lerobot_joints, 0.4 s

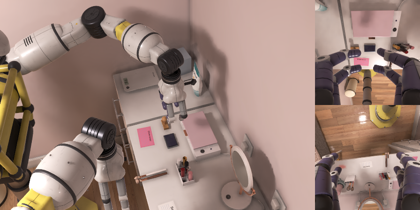R joints 141 43 -121 115 -55 83 146, 550 -290 1087, 0 0 -100, -7 100 0, 202, tips 29 -117 235, 29 116 235, -29 116 235, -29 -116 235. L joints 106 18 -100 71 106 -91 151, 816 129 975, -1 1 -100, 15 -99 -1, 51, tips 29 44 227, 29 -33 211, -29 -33 211, -29 33 211. Torso joints 551. Camera 736 -968 2301, 0 66 -75, 99 -9 -7
{"right_j1.pos": 140.8, "right_j2.pos": 42.9, "right_j3.pos": -121.2, "right_j4.pos": 114.9, "right_j5.pos": -55.2, "right_j6.pos": 82.8, "right_j7.pos": 145.8, "right_grip.pos": 100, "right_thumb_x.pos": 29.5, "right_thumb_y.pos": -116.7, "right_thumb_z.pos": 234.6, "right_index_x.pos": 29.5, "right_index_y.pos": 116.4, "right_index_z.pos": 234.7, "right_middle_x.pos": -29.5, "right_middle_y.pos": 116.4, "right_middle_z.pos": 234.7, "right_ring_x.pos": -29.5, "right_ring_y.pos": -116.4, "right_ring_z.pos": 234.7, "left_j1.pos": 105.9, "left_j2.pos": 17.6, "left_j3.pos": -99.8, "left_j4.pos": 70.9, "left_j5.pos": 105.6, "left_j6.pos": -91.2, "left_j7.pos": 150.9, "left_grip.pos": 25, "left_thumb_x.pos": 29.5, "left_thumb_y.pos": 44.2, "left_thumb_z.pos": 227.3, "left_index_x.pos": 29.5, "left_index_y.pos": -32.7, "left_index_z.pos": 211.2, "left_middle_x.pos": -29.5, "left_middle_y.pos": -32.7, "left_middle_z.pos": 211.2, "left_ring_x.pos": -29.5, "left_ring_y.pos": 32.7, "left_ring_z.pos": 211.2, "t1.pos": 551.3}

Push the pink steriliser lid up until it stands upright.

{"right_j1.pos": 140.8, "right_j2.pos": 42.9, "right_j3.pos": -121.1, "right_j4.pos": 114.9, "right_j5.pos": -55.2, "right_j6.pos": 82.7, "right_j7.pos": 145.8, "right_grip.pos": 100, "right_thumb_x.pos": 29.5, "right_thumb_y.pos": -116.6, "right_thumb_z.pos": 234.7, "right_index_x.pos": 29.5, "right_index_y.pos": 116.3, "right_index_z.pos": 234.7, "right_middle_x.pos": -29.5, "right_middle_y.pos": 116.3, "right_middle_z.pos": 234.7, "right_ring_x.pos": -29.5, "right_ring_y.pos": -116.3, "right_ring_z.pos": 234.7, "left_j1.pos": 102.2, "left_j2.pos": 16.1, "left_j3.pos": -101.1, "left_j4.pos": 72.5, "left_j5.pos": 103.6, "left_j6.pos": -86.2, "left_j7.pos": 154.6, "left_grip.pos": 15, "left_thumb_x.pos": 29.5, "left_thumb_y.pos": 28.6, "left_thumb_z.pos": 211.0, "left_index_x.pos": 29.5, "left_index_y.pos": -25.1, "left_index_z.pos": 210.8, "left_middle_x.pos": -29.5, "left_middle_y.pos": -25.1, "left_middle_z.pos": 210.8, "left_ring_x.pos": -29.5, "left_ring_y.pos": 25.2, "left_ring_z.pos": 210.8, "t1.pos": 551.3}
